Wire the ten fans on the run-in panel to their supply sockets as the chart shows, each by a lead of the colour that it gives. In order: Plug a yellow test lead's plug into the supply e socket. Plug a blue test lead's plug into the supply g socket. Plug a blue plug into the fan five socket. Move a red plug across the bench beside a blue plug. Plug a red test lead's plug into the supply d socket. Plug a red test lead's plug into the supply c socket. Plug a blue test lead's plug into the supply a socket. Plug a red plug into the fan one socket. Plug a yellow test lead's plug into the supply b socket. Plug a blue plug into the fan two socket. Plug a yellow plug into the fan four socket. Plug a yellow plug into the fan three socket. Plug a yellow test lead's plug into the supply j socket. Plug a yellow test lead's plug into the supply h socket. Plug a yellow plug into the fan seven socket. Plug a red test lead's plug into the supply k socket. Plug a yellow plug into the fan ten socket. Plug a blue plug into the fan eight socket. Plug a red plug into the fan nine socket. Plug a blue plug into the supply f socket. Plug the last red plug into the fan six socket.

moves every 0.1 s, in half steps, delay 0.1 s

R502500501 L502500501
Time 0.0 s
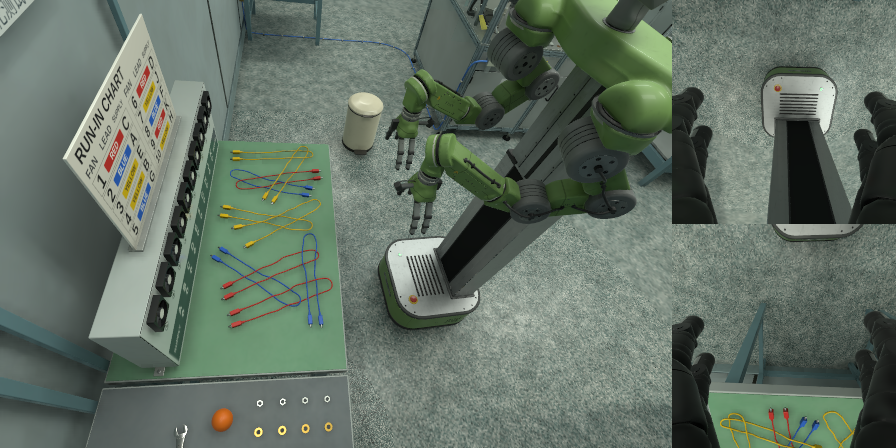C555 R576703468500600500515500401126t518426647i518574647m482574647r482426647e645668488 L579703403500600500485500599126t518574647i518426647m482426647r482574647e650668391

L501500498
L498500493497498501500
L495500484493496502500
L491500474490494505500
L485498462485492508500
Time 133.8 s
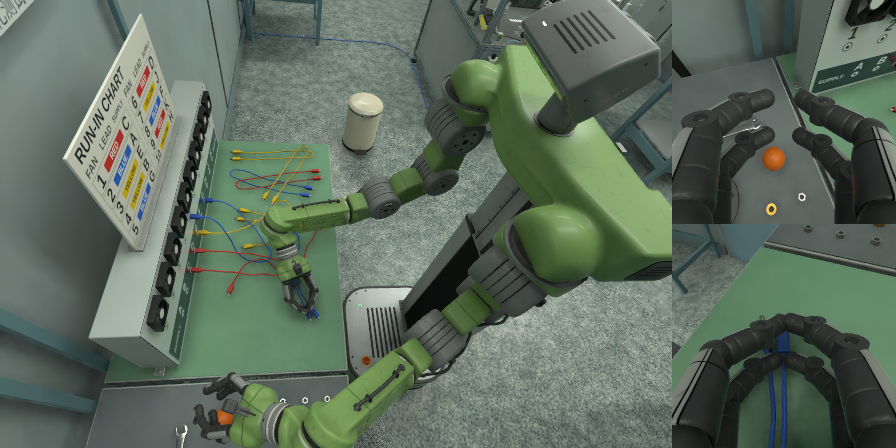C555 R502730332538554425411500455000t518497646i518506647m482507645r482491646e552690403 L459683268421556523528500596015t518516646i518484647m482484647r482516646e568673297

R482454505504504499500
R447454496513514500500
R418472488523524499500
R409482481530536499500
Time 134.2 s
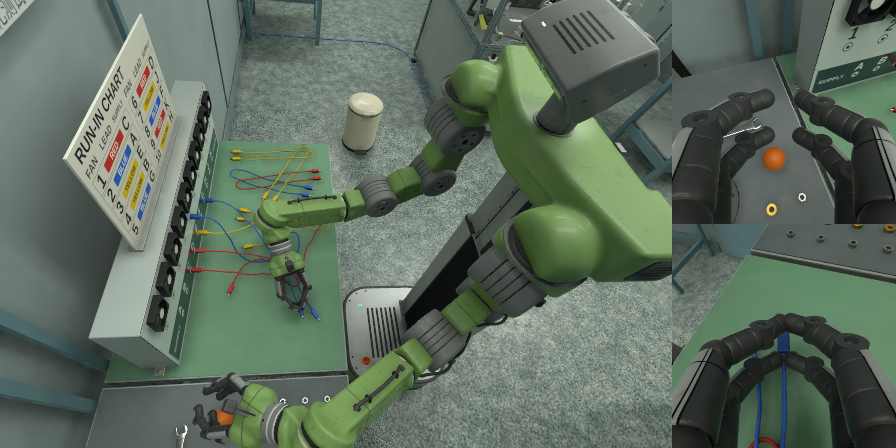C555 R494724332533559426408503461000t518497646i518506647m482507645r482492646e549686402 L459683268421556523528500596015t518516646i518484647m482484647r482516646e568673297

R419490483534546498500
R437494486535554501500
R453494489533558502500
R461494490528562505500
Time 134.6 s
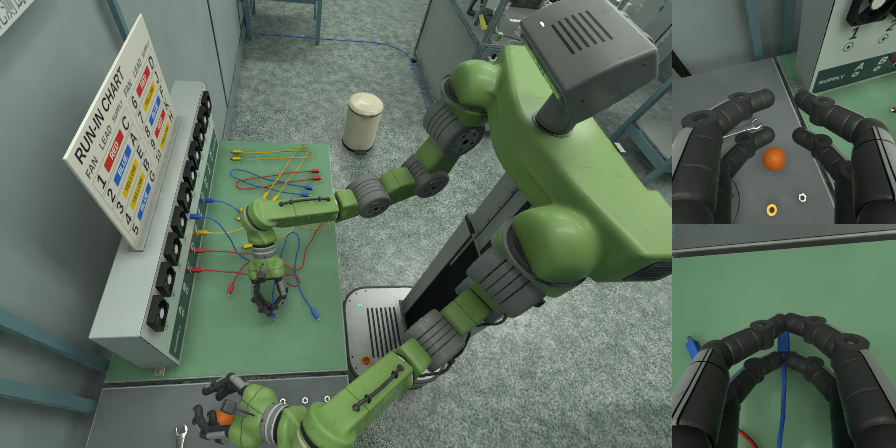C555 R476723328508577437401511501000t518497646i518506647m482507645r482492646e543681396 L459683268421556523528500596015t518516646i518484647m482484647r482516646e568673297

R461494492523564507500
R458496493520566511500
R458496495515566513500
R459496495510566516500
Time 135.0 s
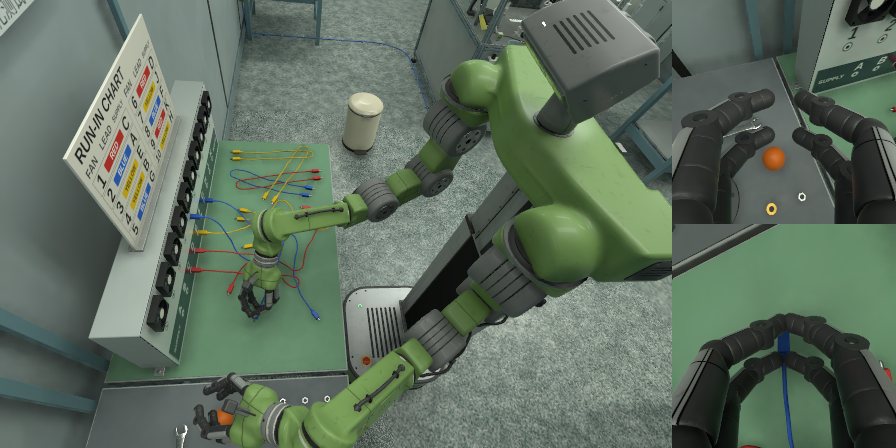C555 R468722327481585451409504541000t518497646i518506647m482507645r482492646e547681394 L459683268421556523528500596015t518516646i518484647m482484647r482516646e568673297

R459494495505566518500
R461494496497566522500
R465494499494564525500
R465496499489562528500
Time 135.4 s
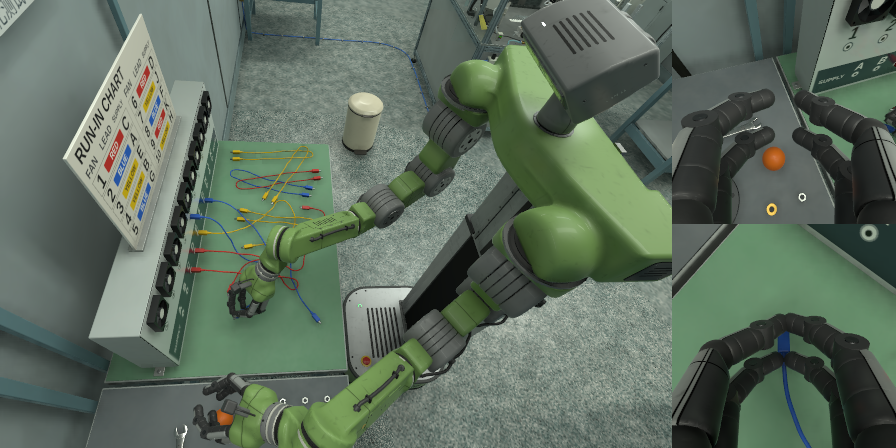C555 R457721326448580471443492581000t518497646i518506647m482507645r482492646e552683389 L459683268421556523528500596015t518516646i518484647m482484647r482516646e568673297

R463494499484560531500
R463496499481556532500
R459494497481550532500
R455496496483538528500
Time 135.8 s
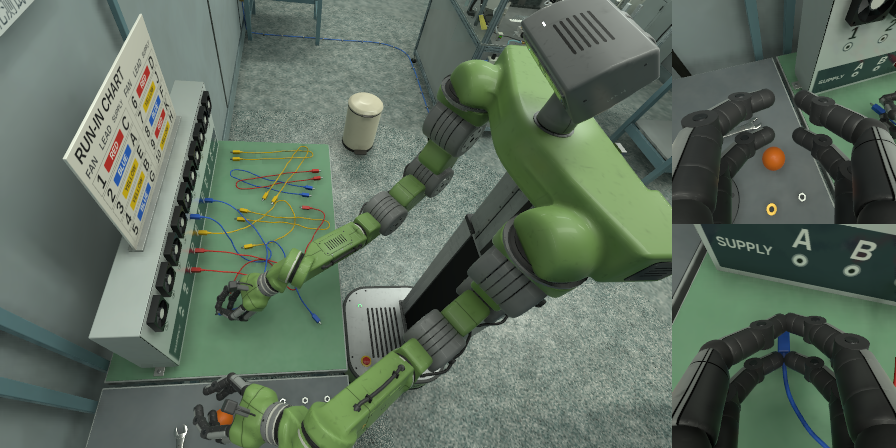C555 R447720326424564488481495598000t518497646i518506647m482507645r482492646e553686385 L459683268421556523528500596015t518516646i518484647m482484647r482516646e568673297

R455496496487524521500
R473498500492512512500
hold
hold
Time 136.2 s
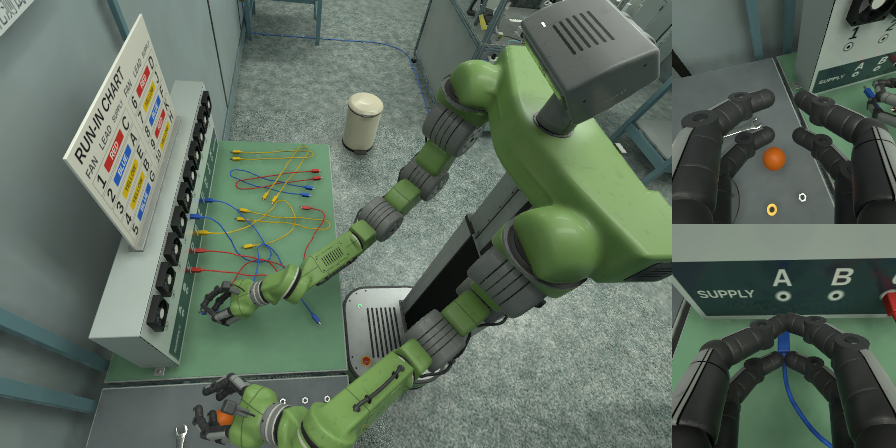C555 R441719325417556493492501600000t518497646i518506647m482507645r482492646e550686382 L459683268421556523528500596015t518516646i518484647m482484647r482516646e568673297

Rm500458466
R501498503
hold
R497500501
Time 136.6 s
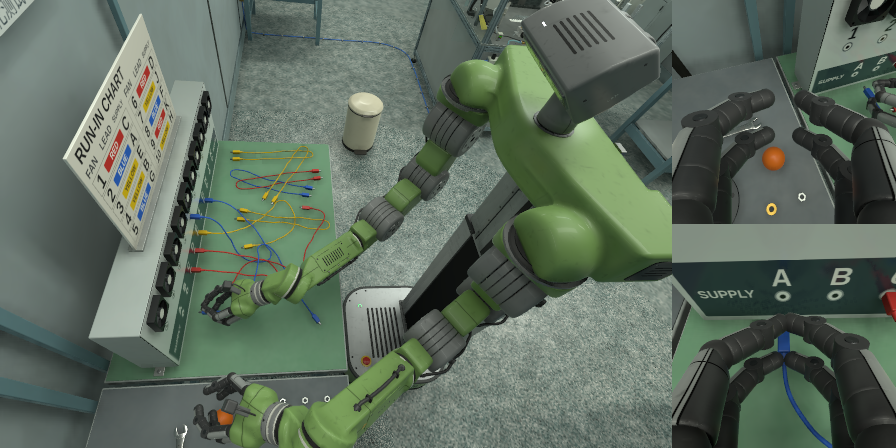C555 R441719325417556493492501600000t518497646i518506647m482507645r482492646e550686382 L459683268421556523528500596015t518516646i518484647m482484647r482516646e568673297

R485500501500502500500
R471498499
R465498497
R467500498502502501500
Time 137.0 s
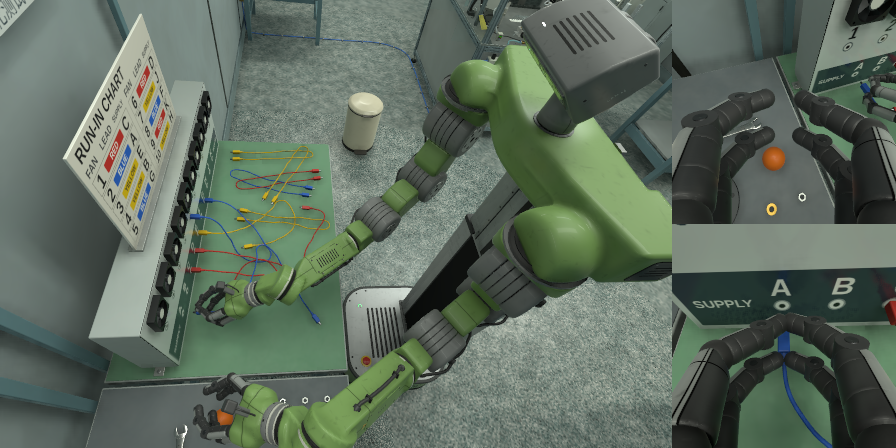C555 R435719325417556494493500600000t518497646i518506647m482507645r482492646e546684379 L459683268421556523528500596015t518516646i518484647m482484647r482516646e568673297

R477500499
R487496500
R491496501
R491498503
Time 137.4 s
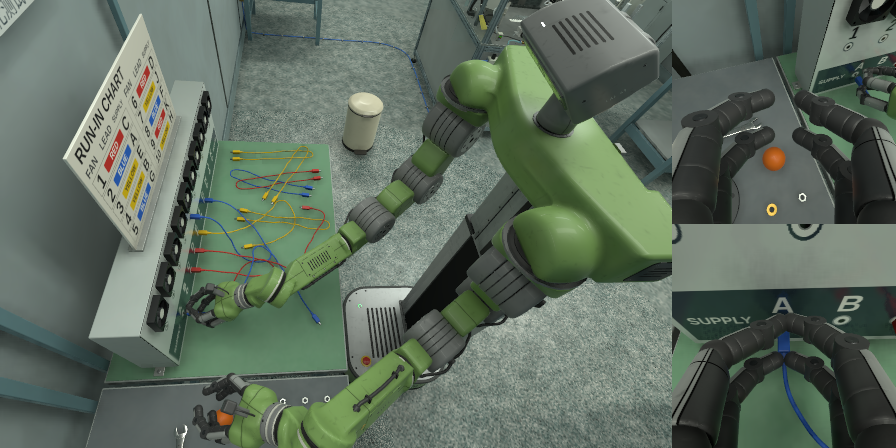C555 R431719324417556495494499600000t518497646i518506647m482507645r482492646e542682377 L459683268421556523528500596015t518516646i518484647m482484647r482516646e568673297

R487500502
R480500502
R474498502
R472498502
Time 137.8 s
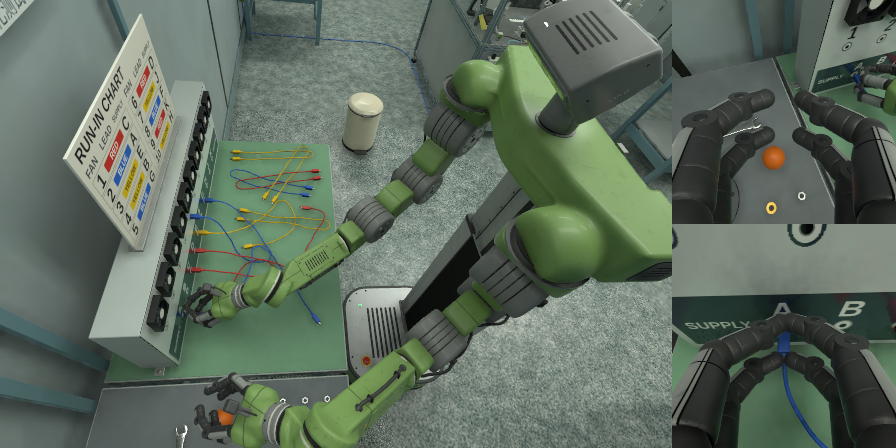C555 R429719324417556495494499600000t518497646i518506647m482507645r482492646e540680376 L460683268420556523528500596015t518516646i518484647m482484647r482516646e568673297

R479500502
R482500503
R492500504
R501500504
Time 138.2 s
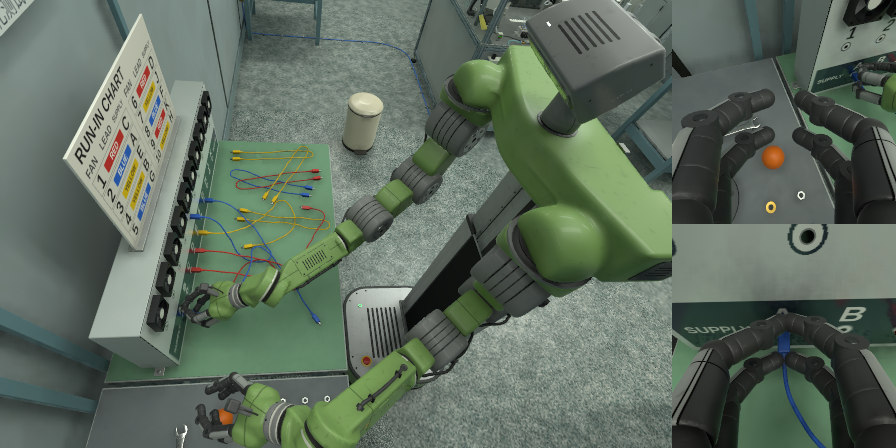C555 R429719324418557495494499600000t518497646i518506647m482507645r482492646e539679376 L460683268420556523528500596015t518516646i518484647m482484647r482516646e568673297

R505502504
R505500504
R505500504499500502500
hold
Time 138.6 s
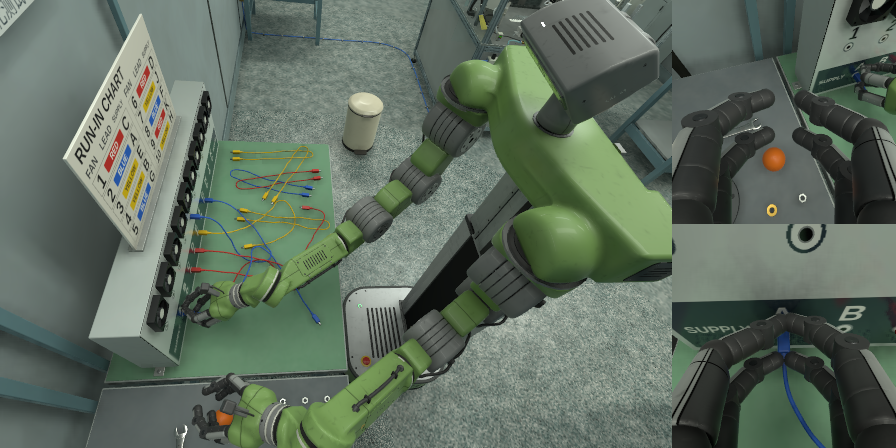C555 R429719324417556495494500600000t518497646i518506647m482507646r482492646e541680377 L459683268421556523528500596015t518516646i518484647m482484647r482516646e568673297

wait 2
Rt500531477i500455462m500459467r500542467
Rt500521486i500466476m500469479r500532479
Rt500501497i500490493m500491495r500510495
Rt500489501i500508500m500507501r500494501
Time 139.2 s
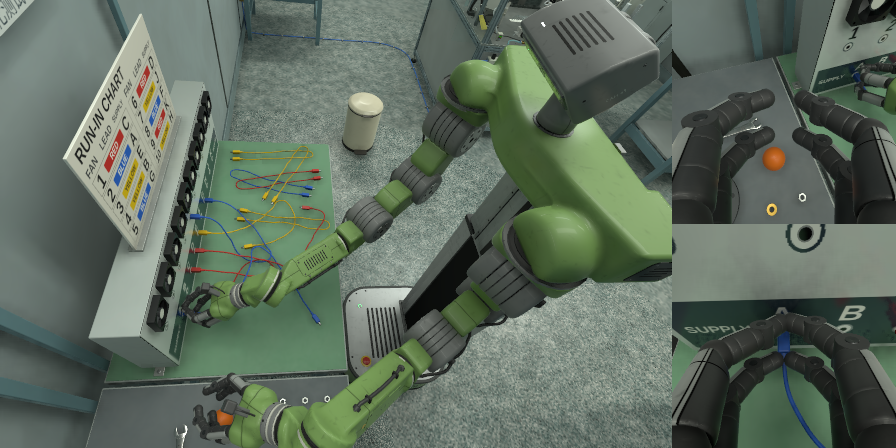C555 R429719324417555495494500600000t518495646i518506647m482507646r482492646e541681377 L459683268421556523528500596015t518516646i518484647m482484647r482516646e568673297

Rt500489501i500510500m500509501r500492501
Rm500510501r500491501
Rm500505501r500495501
Rr500499500
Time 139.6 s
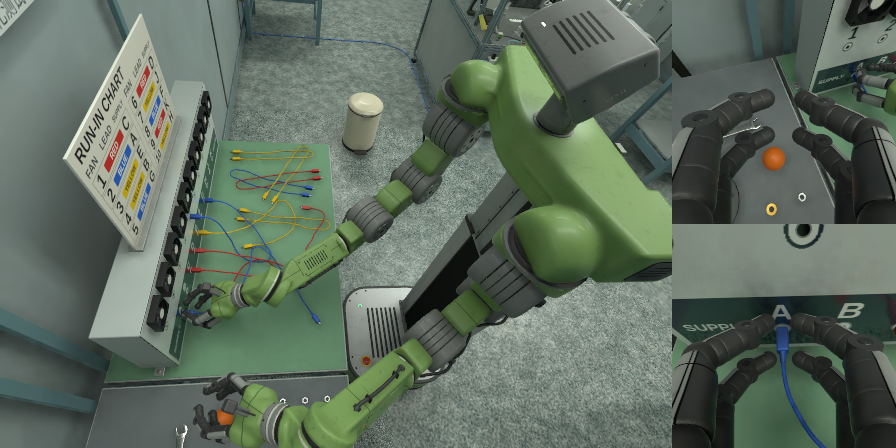C555 R429720325417556495494500600013t518485647i518514646m482516646r482484647e541681377 L459683268421556523528500596015t518516646i518484647m482484647r482516646e568673297

R508494502m500499500
R528478505
R547458511
R556430528499500502500
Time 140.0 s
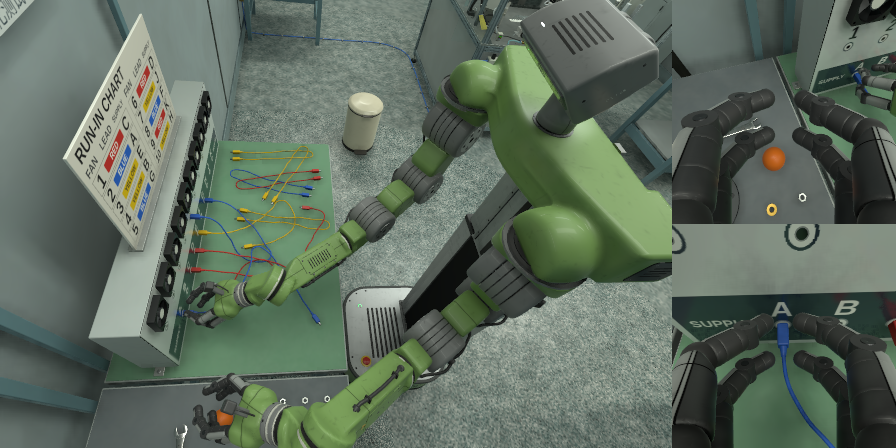C555 R433717325417556495493500600015t518485647i518515647m482516647r482484647e543682378 L459683268421556523528499596015t518516646i518484647m482484647r482516646e568673297

R557412546
R553426551
R544452546
R526478529
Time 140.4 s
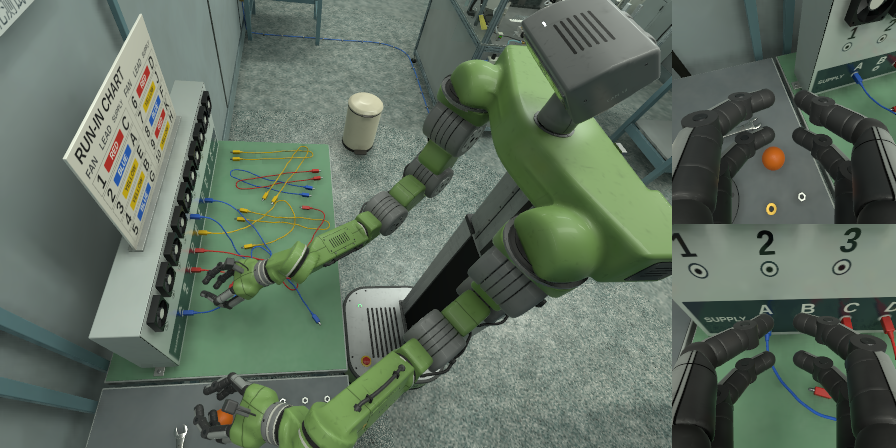C555 R445701334417555494493500600015t518485647i518515647m482516646r482484647e555685387 L459683268421556523528500596015t518516646i518484647m482484647r482516646e568673297

hold
hold
hold
R501504509504488493500
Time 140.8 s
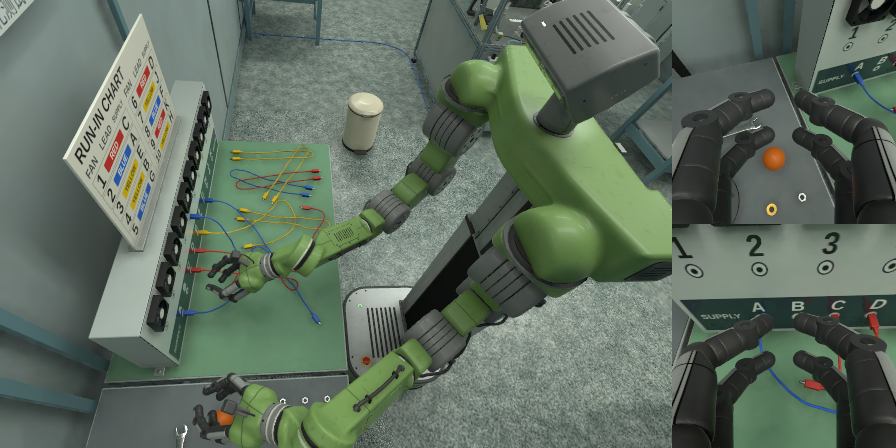C555 R446701335417555495493500600015t518485647i518515647m482516646r482484647e555685388 L459683268421556523528499596015t518516646i518484647m482484647r482516646e568673297

R500512515509472486500
R498520520511458480500
R496524524510448476500
R496528524509442478500
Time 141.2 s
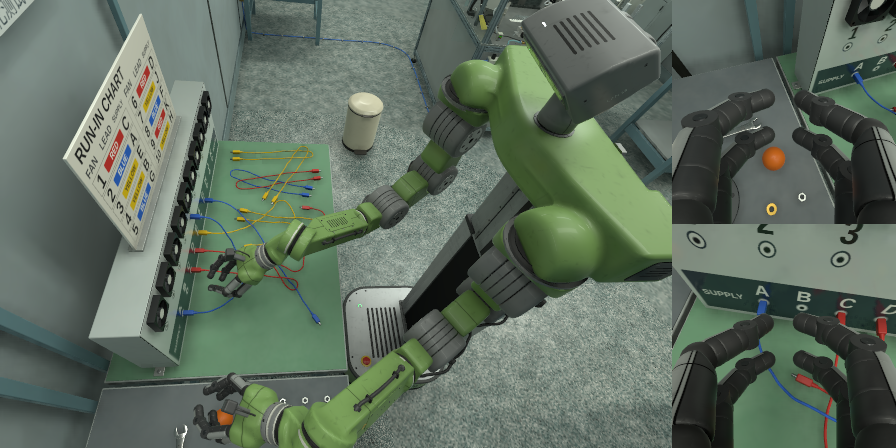C555 R446705338429566478466495594015t518485647i518515647m482516646r482484647e553684393 L459683268421556523528500596015t518516646i518484647m482484647r482516646e568673297

R496526524506438483500
R500526525500436487500
R502526526496436492500
R502528528493436496500
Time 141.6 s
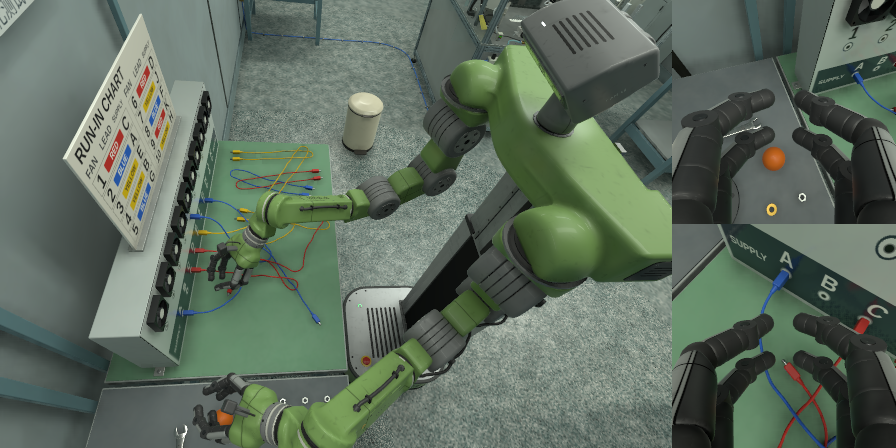C555 R446711342451573452428498570015t518484647i518516647m482516646r482484647e547683399 L459683268421556523528500596015t518516646i518484647m482484647r482516646e568673297

R502528528487436500500
R501526530484436503500
R503528530481442507500
R502536526483456507500
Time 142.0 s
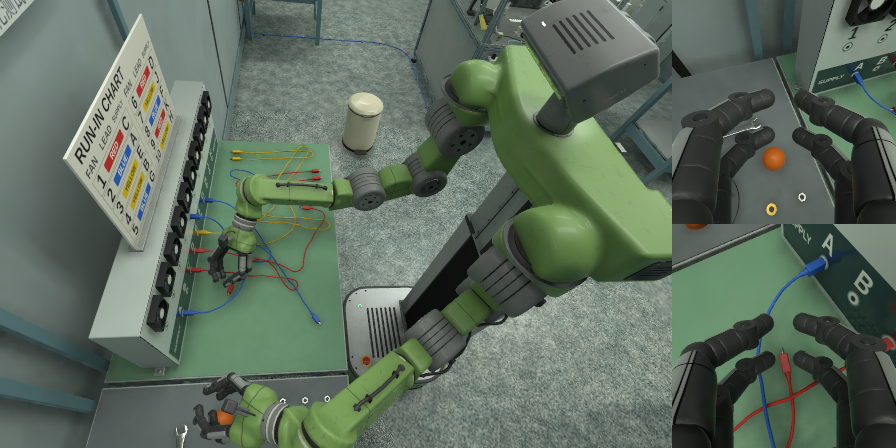C555 R447717347477566428405501531015t518484647i518516647m482516646r482484647e537681405 L459683268421556523528500596015t518516646i518484647m482484647r482516646e568673297

R504542520486470506500
R503526511492484504500
hold
hold
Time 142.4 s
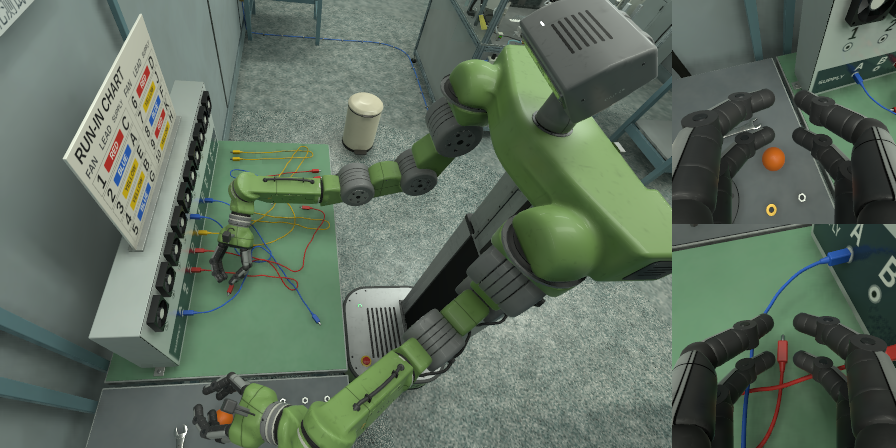C555 R447723349486560421402500518015t518484647i518516647m482516646r482484647e533682407 L459683268421556523528500596015t518516646i518484647m482484647r482516646e568673297

hold
R504516501500502500500
R504532499500504500500
R506538500500506500500
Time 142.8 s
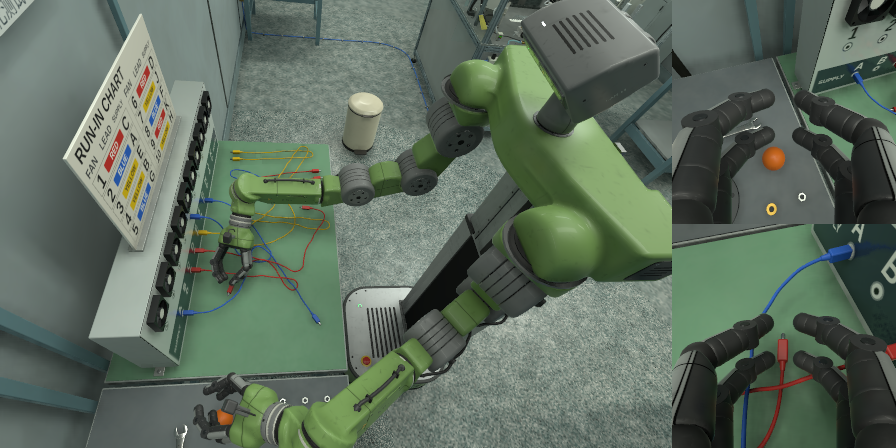C555 R447726349485560422402500519015t518484647i518516647m482516646r482484647e534683407 L459683268421556523528500596015t518516646i518484647m482484647r482516646e568673297

R504534499
R504522499
R504508501500502500500
hold
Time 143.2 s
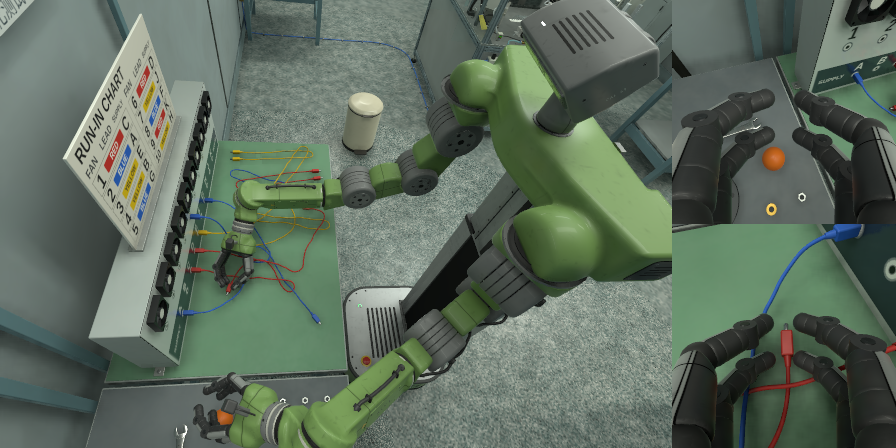C555 R447730349483560422402499521015t518484647i518516647m482516646r482484646e535685407 L459683268421556523528500596015t518516646i518484647m482484647r482516646e568673297

Rt500503500i500497500m500497500r500502500
Rt500505500i500495500m500495500r500505500
Rt500505500
Rt500505500i500495500m500495500r500505500
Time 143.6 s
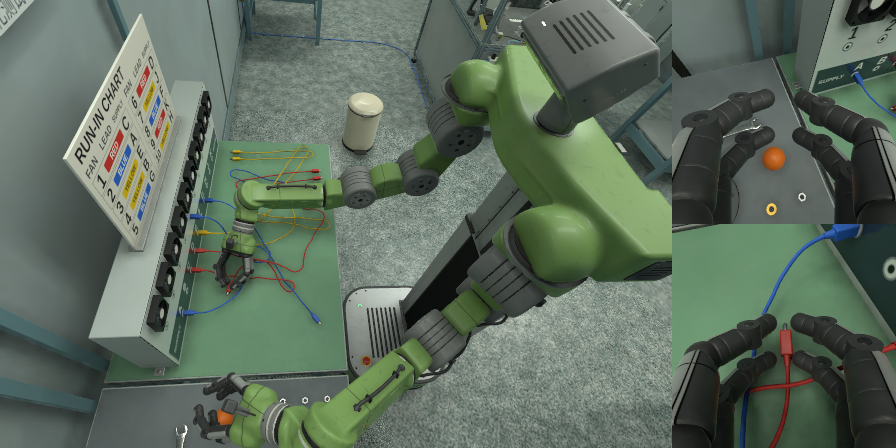C555 R447730349482560422402499521007t518489647i518512647m482514647r482487647e535685407 L459683268421556523528500596015t518516646i518484647m482484647r482516646e568673297

Rt500505500i500495500m500494500r500505500
Rt500505500i500495500m500494500r500505500
Rt500505500i500495500m500498499r500501500
Rt500505500i500494500r500499500
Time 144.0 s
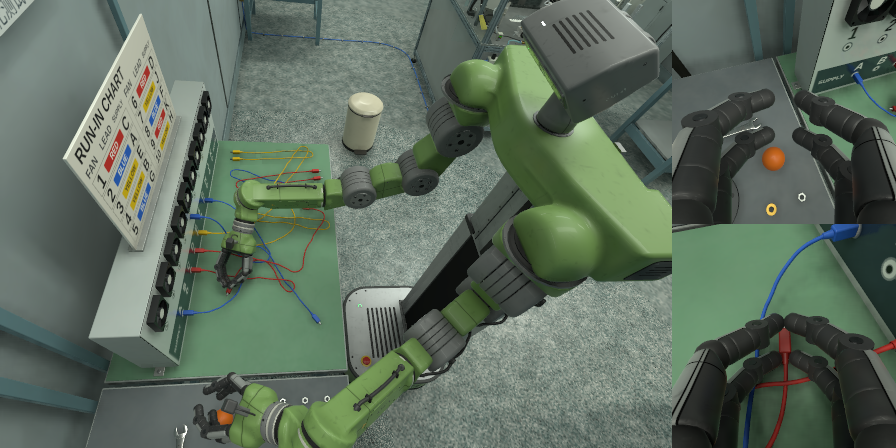C555 R447730349482560422402499522000t518494647i518508647m482512648r482491647e535685407 L459683268421556523528500596015t518516646i518484647m482484647r482516646e568673297

Rt500506500i500494500
Rt500503498i500496498m500497499r500502499
Rt500509495i500487494m500488496r500510496
Rr500511496
hold
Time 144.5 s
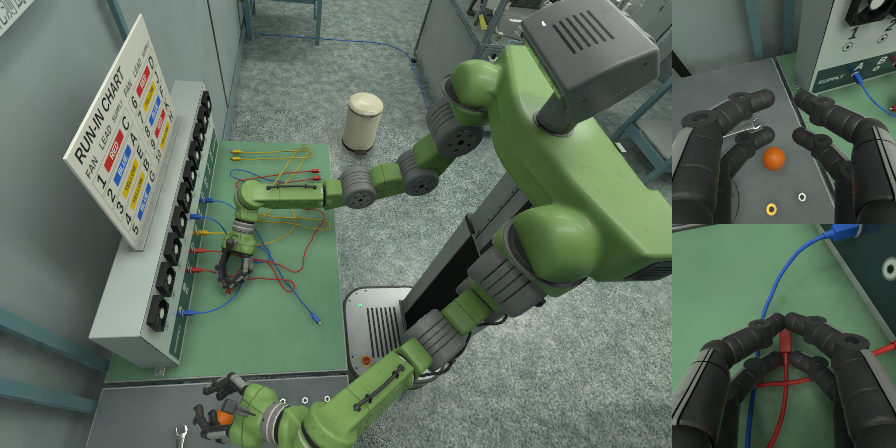C555 R447730349482560422402499521000t518495647i518507648m482510646r482493646e535685407 L459683268421556523528500596015t518516646i518484647m482484647r482516646e568673297

R505500497t500509496i500486494m500488496r500510496
R503482490t500510496i500485493m500487495r500511496
R500462481t500511495i500484492m500486494r500513495
R497440476t500512494i500482491m500485493r500514493
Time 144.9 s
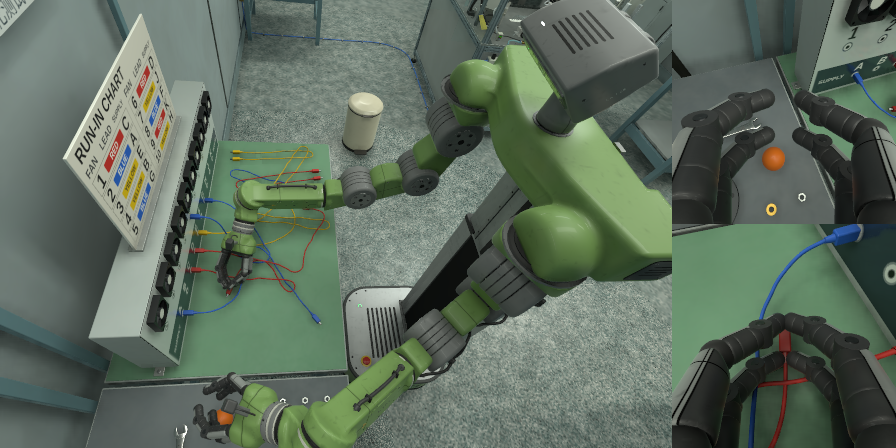C555 R447728348483561422402500521000t518496647i518507648m482509647r482493646e535684407 L459683268421556523528500596015t518516646i518484647m482484647r482516646e568673297

R498430474500502500500t500513494i500481491m500484493r500515493
R503420470506512496500t500514493i500480490m500483492r500516492
R509418459511526491500t500515493i500479489m500482491r500518491
R510434451516540490500t500515492i500477488m500481490r500519490
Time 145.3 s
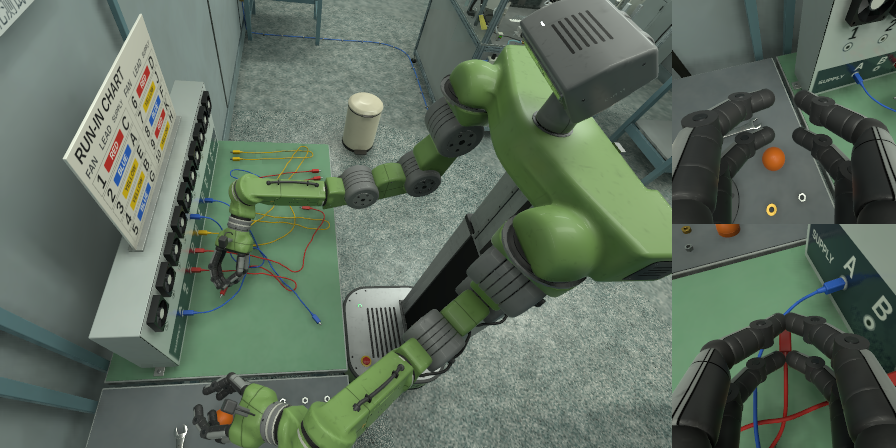C555 R447714341479563425404501528000t518496647i518507648m482509647r482493646e535680404 L459683268421556523528500596015t518516646i518484647m482484647r482516646e568673297

R507456446518552489500t500516491i500476487m500479489r500520489
R506470443518560491500t500517491i500475486m500478489r500521489
R503476444514564496500i500474485m500477488r500522488
R504480447508564501500t500518490i500473484m500476487r500524487
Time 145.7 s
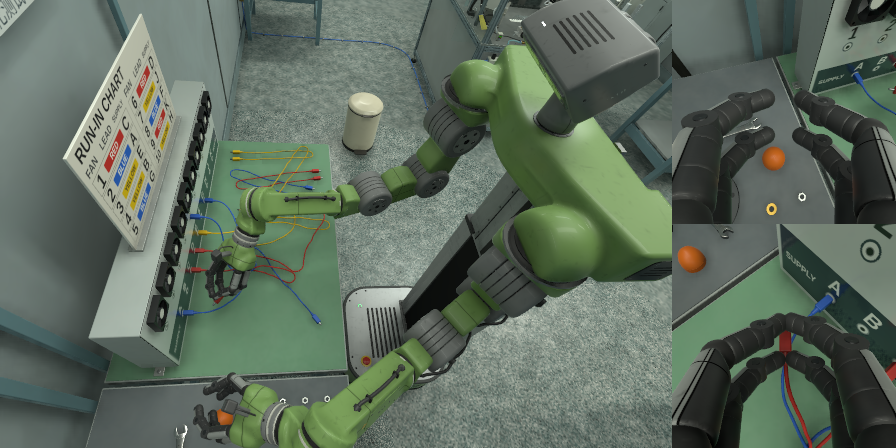C555 R448705330459573446422502562000t518497647i518507648m482509647r482493646e542677396 L459683268421556523528500596015t518516646i518484647m482484647r482516646e568673297

R506480449505564504500t500519489i500471483m500475486r500525486
R508478450501566509500t500520489i500470482m500474485r500526485
R508478450498564514500t500521488i500469481m500472484r500527484
R504480449496562520500i500468480m500471483r500528483
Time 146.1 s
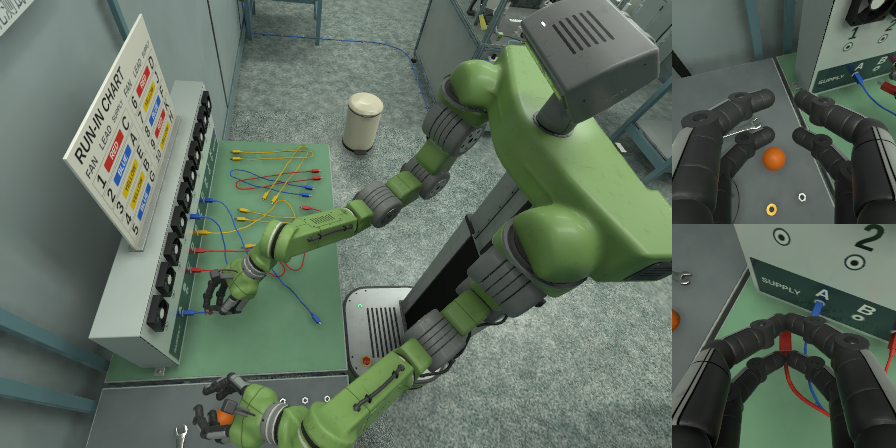C555 R448700319435572476463498593000t518497647i518506648m482509647r482494646e547674382 L459683268421556523528500596015t518516646i518484647m482484647r482516646e568673297

R495478450493556523500t500522487i500467479m500470482r500529482
R476482459494540519500t500523486i500466478m500469481r500530481
R461486471496524513500i500465477m500468480r500531480
R468492488498512506500t500524485i500464476m500467479r500532479
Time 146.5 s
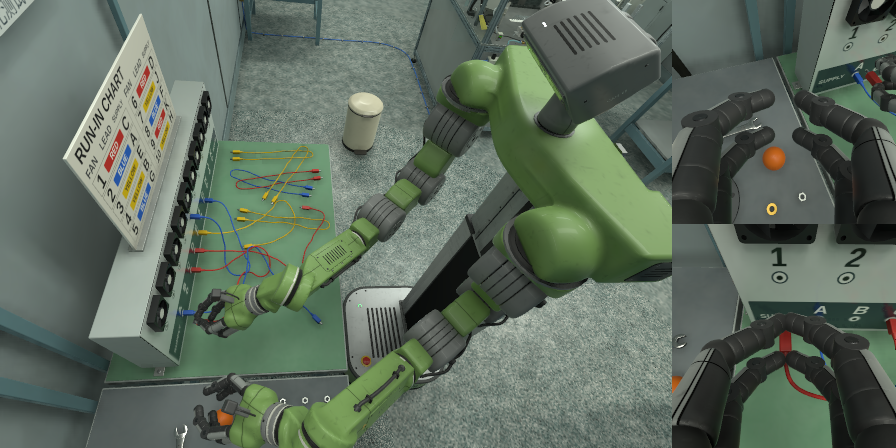C555 R443696310422562495493499600000t518497647i518506648m482509647r482494646e544669369 L459683268421556523528500596015t518516646i518484647m482484647r482516646e568673297

R488496498t500525484i500463475m500466478r500533478
Rt500526484i500462474m500465477r500534477
Rt500526483i500461473m500464476r500535476
Rt500527482i500460471m500463474r500536474
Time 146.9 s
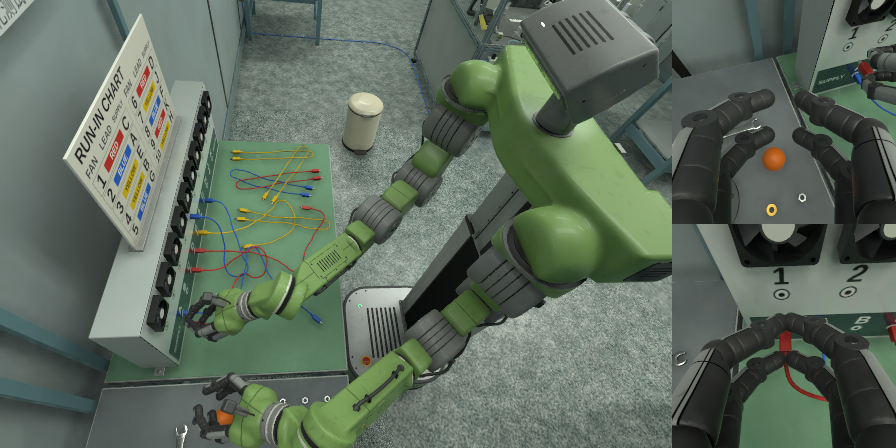C555 R441696309421561496495500600000t518497647i518506648m482509647r482494646e543667368 L459683268421556523528500596015t518516646i518484647m482484647r482516646e568673297

Rt500528481i500459470r500537473
Ri500459469m500461473
R501502503t500529480i500458468m500461471r500539471
Ri500457466m500460470r500539470
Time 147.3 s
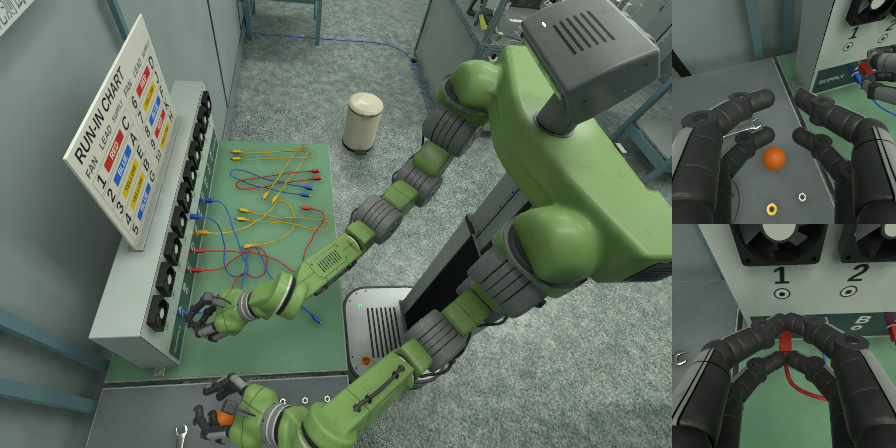C555 R441696309421561496495499600000t518497646i518506647m482509647r482494646e543667368 L459683268421556523528500596015t518516646i518484647m482484647r482516646e568673297

Rt500530479i500456465m500459469r500540469
Rt500531478i500455464m500458468r500541468
Rt500531477i500455463m500457467r500542467
Rt500532477i500454462m500457466r500543466
Rt500533476i500453460m500456464r500543464
Rm500455464
R499498502
R489498501
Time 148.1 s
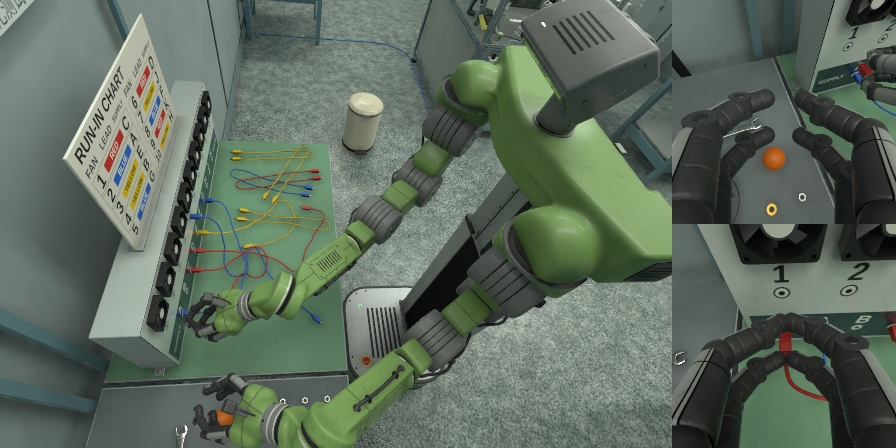C555 R441696309421561496495499600000t518498646i518506647m482509647r482494646e543667368 L459683268421556523528500596015t518516646i518484647m482484647r482516646e568673297

R475498498
R467498498
R469498498498498499500
R477496499
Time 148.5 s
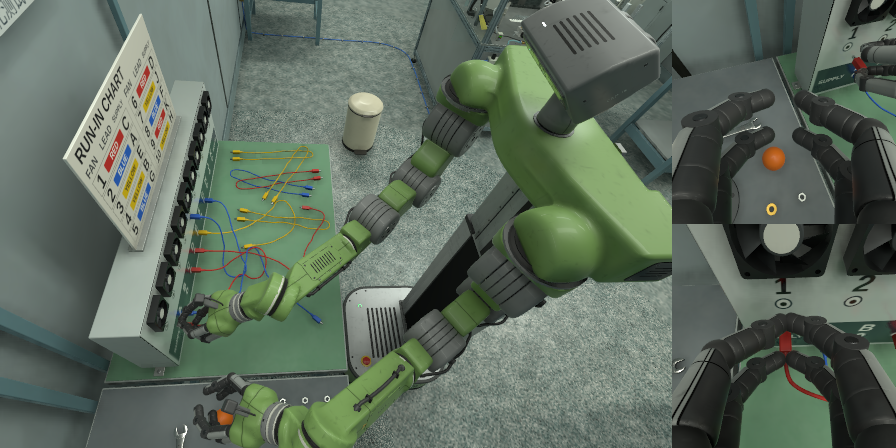C555 R435697309421562496495499600000t518498646i518506647m482509647r482494646e538664366 L459683268421556523528500596015t518516646i518484647m482484647r482516646e568673297

R487496500
R491496501499500502500
R491496503
Rr500544464
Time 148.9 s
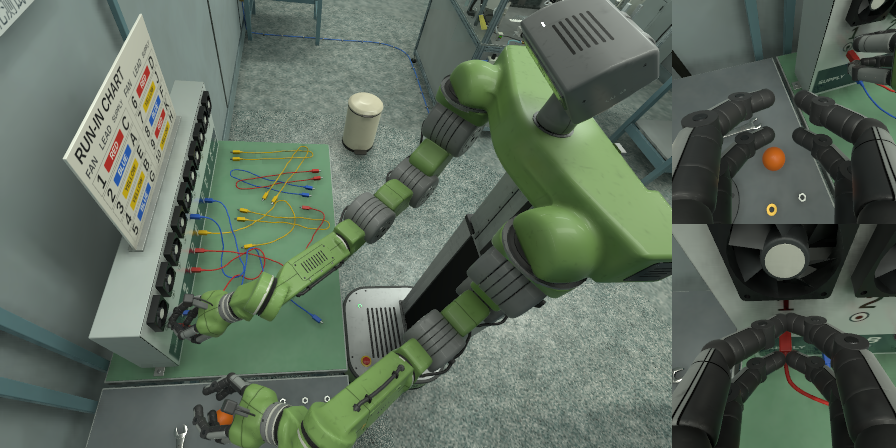C555 R432696308421562495494500600000t518498646i518506647m482509647r482494646e537663365 L459683268421556523528500596015t518516646i518484647m482484647r482516646e568673297

hold
hold
R495496503
R509496505
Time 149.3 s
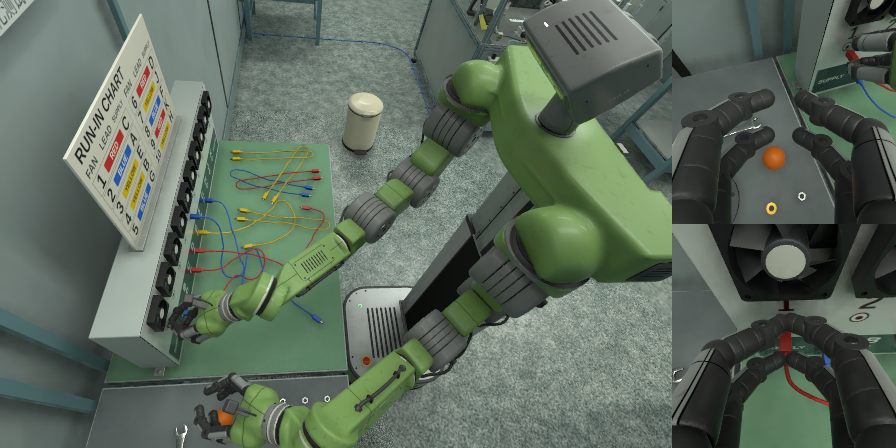C555 R432696308422562495494500600000t518498646i518506647m482509647r482494646e536662365 L460683268421556523528500596015t518516646i518484647m482484647r482516646e568673297

R525498506
R541502505
R543498503
R528496503
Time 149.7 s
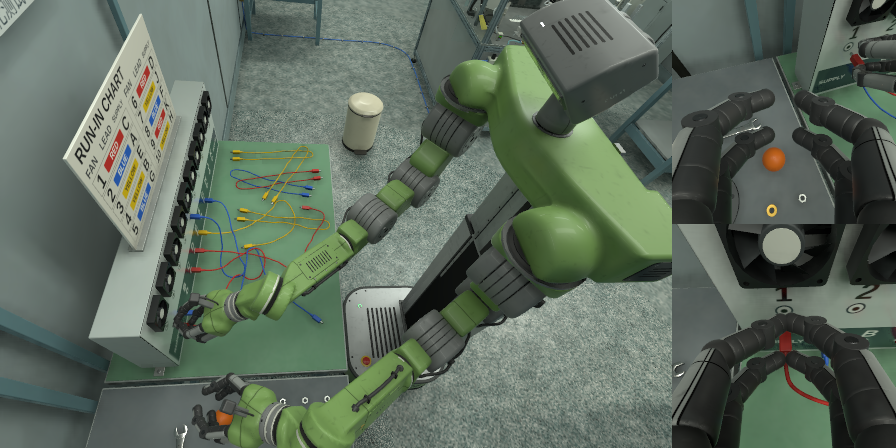C555 R437696309421561495494500600000t518498646i518506647m482509647r482494646e541667367 L459683268421556523528500596015t518516646i518484647m482484647r482516646e568673297

R511498504
hold
hold
hold
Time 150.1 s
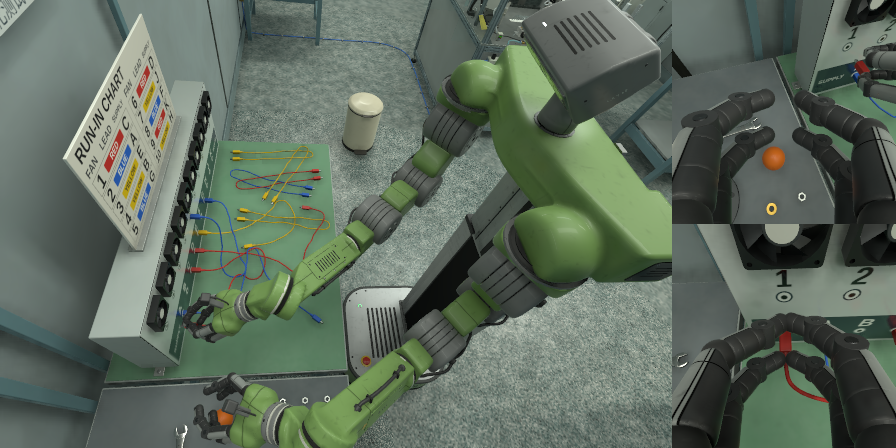C555 R439696309421561495494500600000t518498646i518506647m482509647r482494646e542667368 L459683268421556523528500596015t518516646i518484647m482484647r482516646e568673297

hold
hold
R481494500
R460492500
